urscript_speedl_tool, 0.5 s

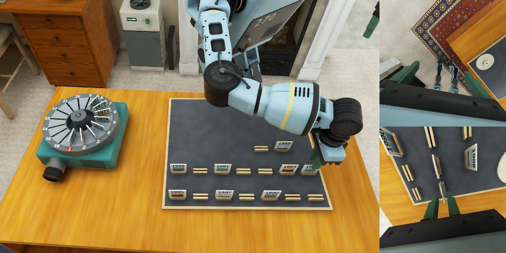R 372 737 429, 0 100 0, -1 0 100, 21. L 605 534 802, 0 100 0, -83 0 -56, 110. Base. Camera 818, 0 80 60, 100 0 0

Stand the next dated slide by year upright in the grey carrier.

speedl(in_tool([-0.003, 0.000, 0.037, 0.00, 0.00, 0.00]), a=5) # right
rq_move(229) # right
speedl(in_tool([0.000, 0.000, 0.000, 0.00, 0.00, 0.00]), a=5) # left
rq_move(0) # left
set_base([0.000, 0.000, 0.000])
